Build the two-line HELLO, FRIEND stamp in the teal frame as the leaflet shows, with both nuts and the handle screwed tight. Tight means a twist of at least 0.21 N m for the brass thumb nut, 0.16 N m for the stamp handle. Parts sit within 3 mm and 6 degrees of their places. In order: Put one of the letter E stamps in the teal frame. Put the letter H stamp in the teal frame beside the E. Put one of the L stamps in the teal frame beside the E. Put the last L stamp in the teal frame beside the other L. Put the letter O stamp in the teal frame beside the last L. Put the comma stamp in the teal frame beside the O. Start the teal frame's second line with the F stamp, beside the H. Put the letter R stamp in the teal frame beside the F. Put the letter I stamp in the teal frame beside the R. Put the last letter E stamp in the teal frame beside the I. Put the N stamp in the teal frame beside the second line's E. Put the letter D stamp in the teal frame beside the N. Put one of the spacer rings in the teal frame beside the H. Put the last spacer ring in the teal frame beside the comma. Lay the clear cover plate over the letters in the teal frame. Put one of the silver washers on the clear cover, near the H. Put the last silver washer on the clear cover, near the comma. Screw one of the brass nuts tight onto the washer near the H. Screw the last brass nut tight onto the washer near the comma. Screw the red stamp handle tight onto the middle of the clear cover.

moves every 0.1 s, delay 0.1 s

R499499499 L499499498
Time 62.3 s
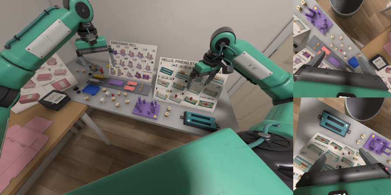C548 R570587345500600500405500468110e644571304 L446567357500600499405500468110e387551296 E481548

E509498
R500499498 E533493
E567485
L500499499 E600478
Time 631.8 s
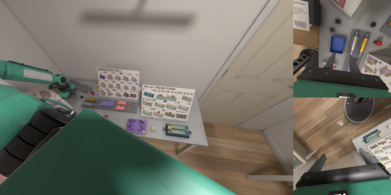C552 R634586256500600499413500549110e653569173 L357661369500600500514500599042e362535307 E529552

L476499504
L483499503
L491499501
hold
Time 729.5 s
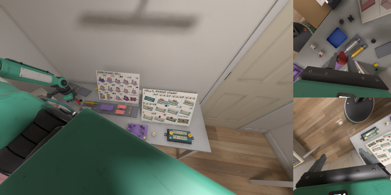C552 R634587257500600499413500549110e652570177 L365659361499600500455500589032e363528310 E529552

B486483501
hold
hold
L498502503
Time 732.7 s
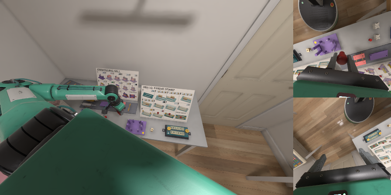C552 R634586256500600499413500549110e653569173 L457657336499600499418500558032e367578316 E529552

L552501491500490500500
L552501491500490500500
L552501490501490500500
L550501490501489500500
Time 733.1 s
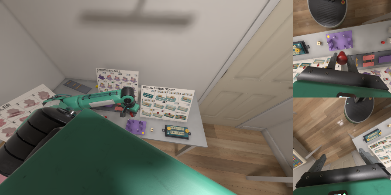C552 R634586256500600499413500549110e653569173 L479657332499600499411500545032e385609319 E529552

L549502490500489500500e551527518
L549503490500490499500e550512526
L551504492500491499500e551507526
L551506491500491499500e552507521
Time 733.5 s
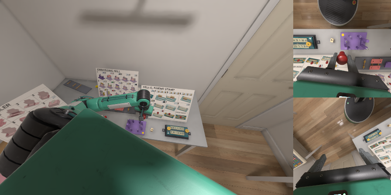C552 R634586256500600499413500549110e653569173 L501658328499600500405499530032e407622326 E529552

L550507490500491499500e551503519
L548508490500492499500e550506512
L548508491500493500500e551511503
L550509492500494500500e552513496
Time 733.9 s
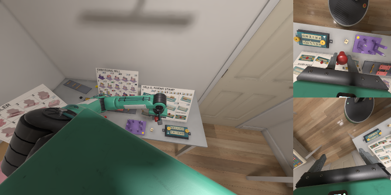C552 R634586256500600499413500549110e653569173 L522662324499600499402499518032e429624334 E529552

L551511494500494499500e552511494
L549513494500495499500
L547515493500495499500
L545514492500495499500
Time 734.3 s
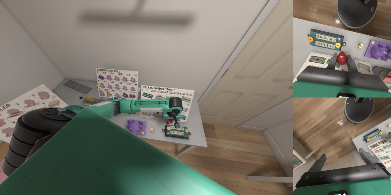C552 R634587256500600499413500549110e652569173 L544667322499600499400499510032e450629331 E529552

L543513492501495499500
L537513493501496499500
L528514494500497499500
L514514497
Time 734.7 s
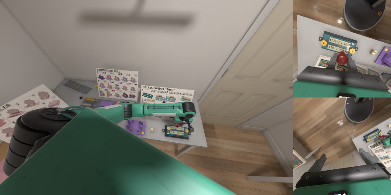C552 R634587256500600499413500549110e652569173 L561674318499600499400499503032e468632326 E529552

L504514499
L498513501
L498511500e500500500
L497508499
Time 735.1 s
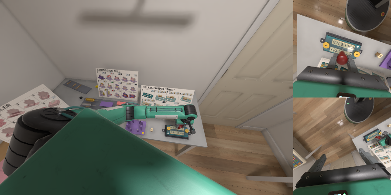C552 R634587256500600499413500549110e652569173 L564680318499600499400500502032e471633323 E529552

L498506499
L498504499
L498503500
L498501500
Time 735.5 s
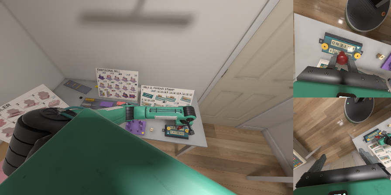C552 R634587256500600499413500549110e652569173 L563682318500600499400500502032e470633323 E529552

hold
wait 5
L498499500
L497499500
hold
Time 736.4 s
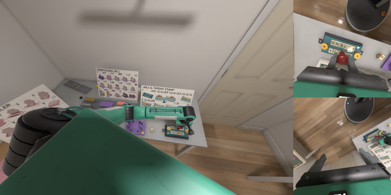C552 R634587256500600499413500549110e652569173 L563683318499600499400500502032e470633323 E529552

hold
hold
L500501500
L500503500
L499505500
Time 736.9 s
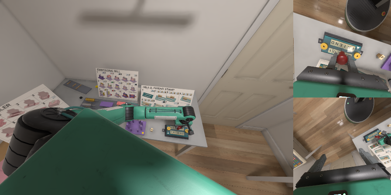C552 R634587256500600499413500549110e652569173 L563683318499600499400499502032e470633323 E529552

L499506501501500500500
L499507501
L500507500
L499506499
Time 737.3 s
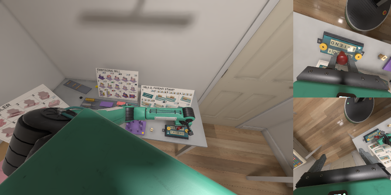C552 R634587256500600499413500549110e652569173 L563687318499600500400499502032e470634322 E529552

L499505499
L499503500
L499501500
hold
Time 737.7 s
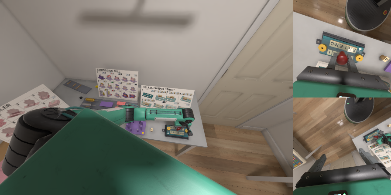C552 R634587256500600499413500549110e652569173 L563688318499600500400499502032e470634322 E529552

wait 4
L499500499
hold
L500500498
L500500498
hold
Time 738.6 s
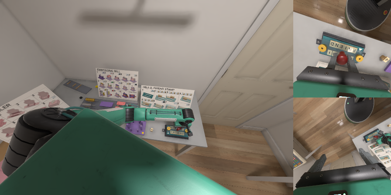C552 R634587256500600499413500549110e652569173 L564689318499600500400499502032e470635321 E529552

hold
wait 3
L499500499
hold
L499500499
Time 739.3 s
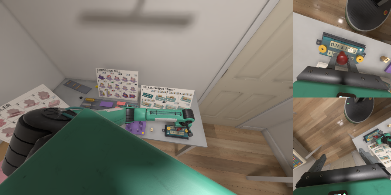C552 R634587256500600499413500549110e652569173 L564689318499600500400499502032e471635321 E529552

L499500500
L499501500
L499501499
L499501499
hold
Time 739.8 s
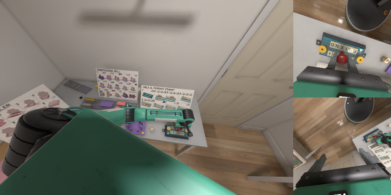C552 R634587256500600499413500549110e652569173 L564690318499600500400499502032e471635321 E529552

L499500500
hold
hold
hold
hold
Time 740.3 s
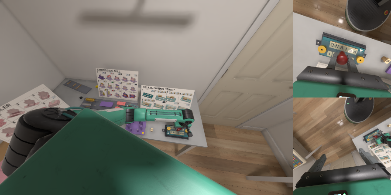C552 R634587256500600499413500549110e653569173 L564690318500600500400500502032e471635321 E529552

L500500499
hold
L499501499
hold
L499502500
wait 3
L499502500500510500500
L499502499499522500500
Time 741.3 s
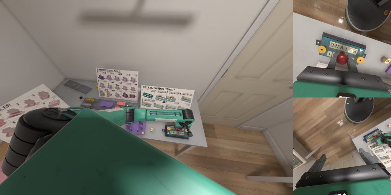C552 R634587256500600499413500549110e653569174 L564690318500600500400500504032e471635321 E529552

L499502499499536500500e504487515
L499502499500545500500e505483519
L500502499500550500500
L500502499500551500500
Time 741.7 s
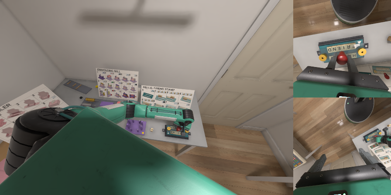C552 R634587256500600499413500549110e653569173 L564690318499600500416500555032e472630327 E529552

L500502499500552500500
L501501499499552499500
L501501498499551499500e507482515
L501501498500551499500
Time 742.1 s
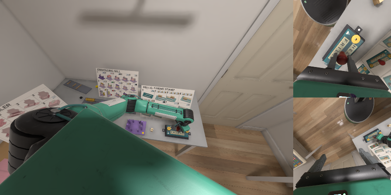C552 R634587256500600499413500549110e653569173 L564690318499600500476500597032e473623333 E529552

L501501498500552499500
L500501498499552499500
L500501498499551499500
L500501497499551499500
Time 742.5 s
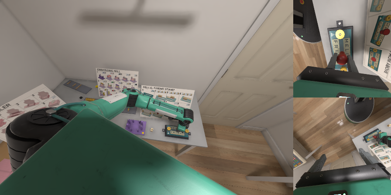C552 R634586256500600499413500549110e653569173 L564690318499600500548500588032e476616339 E529552

L500501497500552499500e509483509
L500501497500552500500e511482508
L500501497499551500500e510485506
L500501497499551499500e508487505
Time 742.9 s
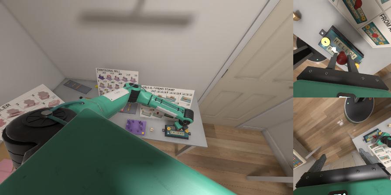C552 R634587256500600499413500549110e653569173 L564691318499600500595501532032e479609342 E529552

L500501497499552499500e509487505
L499501497499552499500e509487505
L499501497499551499500e508487504
L499501497500551499500
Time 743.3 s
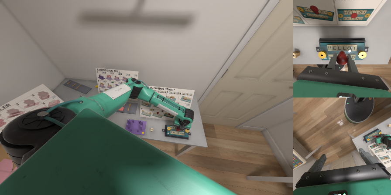C552 R634586256500600499413500549110e652569173 L564690318499600500591500459032e481603345 E529552

L499501497499552499500
L499501497499550499500
L498500497499541499500
L498500497499530499500
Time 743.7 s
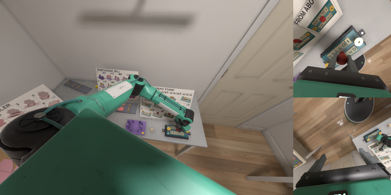C552 R634587256500600499413500549110e652569173 L564691318500600500542500409032e485597347 E529552

L498500497499517500500
hold
hold
hold
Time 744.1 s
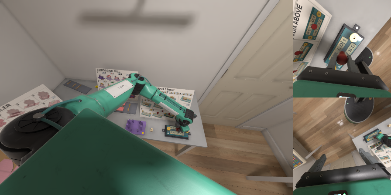C552 R634587256500600499413500549110e652569173 L563691317500600500522500403032e485596347 E529552

hold
hold
L498498498
hold
L498497498
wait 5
L499498498
L499499498499500500514
L499500498499500500509
hold
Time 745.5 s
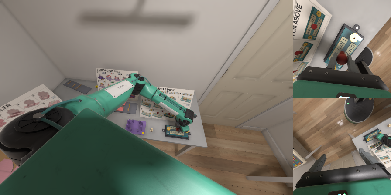C552 R634587256500600499413500549110e652569173 L564691317499600500522500403042e485596347 E529552

hold
L499499500500498499500
L499499500500490499500
L499499499500479500500e500503499
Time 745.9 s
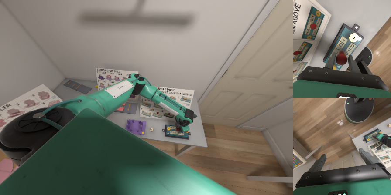C552 R634587256500600499413500549110e652569173 L564691317500600499523499403041e485596347 E529552

L498500499500465501500
L498499499500455501500
L498499500501450500500
L498499500501449500500
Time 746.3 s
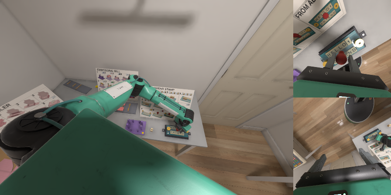C552 R634586256500600499413500549110e652569173 L564691317500600499565499424041e483599346 E529552

L499500500500449500500
L499499500500449500500e496512494
L499499500501449500500e496511494
L499499499501449500500e496514493
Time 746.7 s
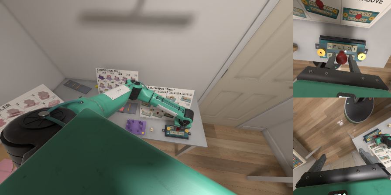C552 R634587256500600499413500549110e652569173 L564691317500600499599500488041e480605344 E529552

L499500499500449501500e495516492
L499499500500449500500e495516492
L498499500500449500500e494515491
L498500500501449500500e495516491
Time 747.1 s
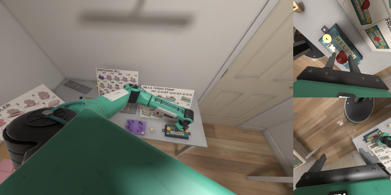C552 R634587256500600499413500549110e652569173 L564691317500600499580501559041e477611342 E529552

L498500499501449500500e496516490
L499499499500449500500
L499498500500449500500
L499499500500449500500
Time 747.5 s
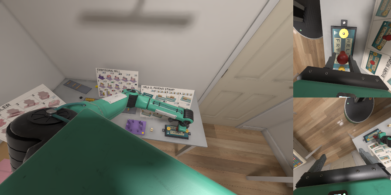C552 R634586256500600499413500549110e652569173 L564690317500600500518500598041e475618338 E529552

L499499499500450500500
L499500499500450500500e498515486
L499500499500449501500
L499499500501449501500
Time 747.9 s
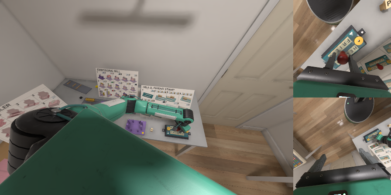C552 R634586256500600499413500549110e652569173 L564691317500600499447501585041e472625332 E529552

L499499499501449500500
L499499499501451500500
L498500500500460500500e499512486
L498500500500471500500e500507491
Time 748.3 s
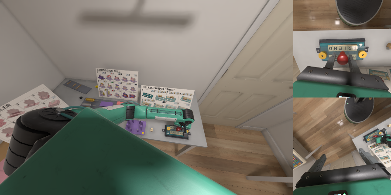C552 R634587256500600499413500549110e652569173 L564691317499600499403499526041e471632324 E529552

L498499500501484500500
L499499499
hold
hold
